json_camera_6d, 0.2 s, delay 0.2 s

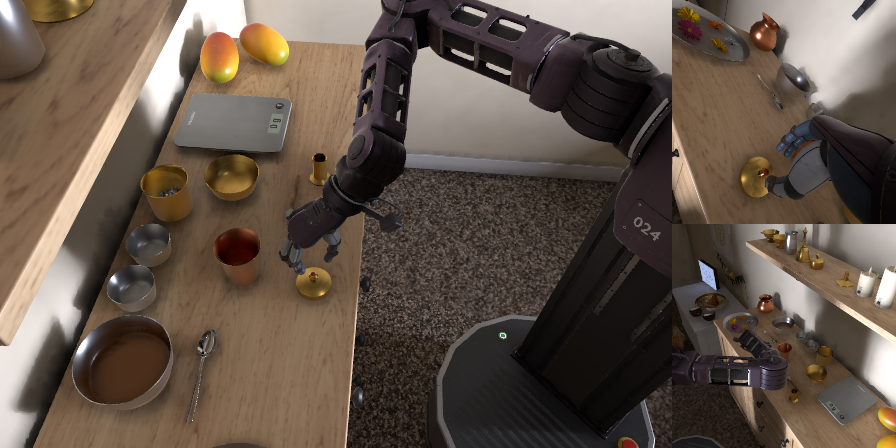R -34 57 822, 0 62 78, -94 26 -21, 32, tips 13 17 104, 20 61 105, 5 62 105, -8 34 56, -18 33 50. Camera 1553, 0 -63 -78
{"arm": {"position": [-0.034, 0.057, 0.822], "rotation": [0.337, 0.735, -0.588, -0.941, 0.264, -0.210], "gripper": 0.032, "thumb": [0.013, 0.017, 0.104], "index": [0.020, 0.061, 0.105], "middle": [0.005, 0.062, 0.105], "ring": [-0.008, 0.034, 0.056], "little": [-0.018, 0.033, 0.050]}}

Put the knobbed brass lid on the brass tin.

{"arm": {"position": [-0.034, 0.070, 0.844], "rotation": [0.337, 0.735, -0.588, -0.942, 0.263, -0.211], "gripper": 0.023, "thumb": [0.013, 0.018, 0.105], "index": [0.020, 0.058, 0.105], "middle": [0.005, 0.059, 0.105], "ring": [-0.009, 0.034, 0.055], "little": [-0.018, 0.033, 0.050]}}
